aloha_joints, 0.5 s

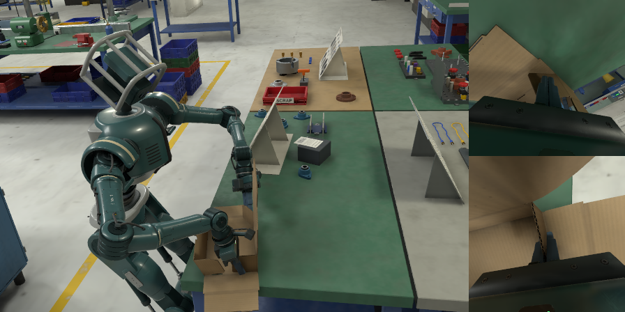R joints 68 64 -88 112 -117 64 -139, 460 -277 17, 29 6 -95, 21 -98 0, 2. L joints 68 39 -88 110 -109 48 -55, 432 12 46, 17 -58 -80, 76 -44 48, 0. Torso joints 365. Base. Camera 748 -1329 986, -23 86 -46, 97 21 -8
[1.186, 0.680, -1.532, 1.920, -1.895, 0.840, -0.963, 0.00, 1.194, 1.117, -1.531, 1.947, -2.040, 1.117, -2.429, 0.02, 0.365, 0.000, 0.000, 0.000]

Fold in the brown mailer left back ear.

[1.264, 0.430, -1.614, 1.978, -2.180, 1.125, -0.694, 0.05, 1.182, 1.112, -1.539, 1.936, -2.052, 1.101, -2.427, 0.00, 0.364, 0.000, 0.000, 0.000]
